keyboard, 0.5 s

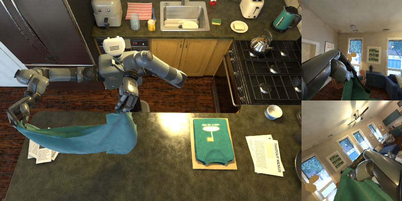R -538 708 246, 43 14 -89, -85 -26 -45, 0, tips 16 41 123, 24 49 125, 6 46 124, -14 43 56. L -140 675 311, -46 50 -74, -47 56 68, 0, tips 9 -41 122, 23 -41 121, 6 -60 125, -13 -50 119. Base. Camera 1459, -1 89 46, 100 1 0

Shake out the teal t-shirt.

R> d5 r2 s1
